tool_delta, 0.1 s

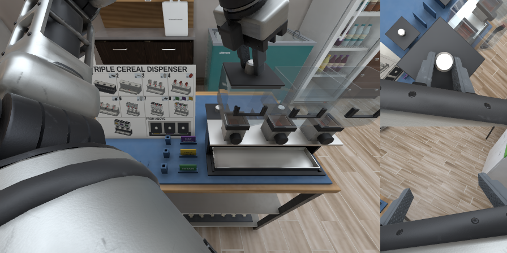R 516 48 -68, 80 53 29, 52 -36 -77, 110. L 135 134 316, 43 86 26, 50 1 -86, 29. Base. Head 45 46. Camera 511, 0 72 70, 100 0 0

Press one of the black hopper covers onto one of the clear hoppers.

R500500500 L499501500500500500490
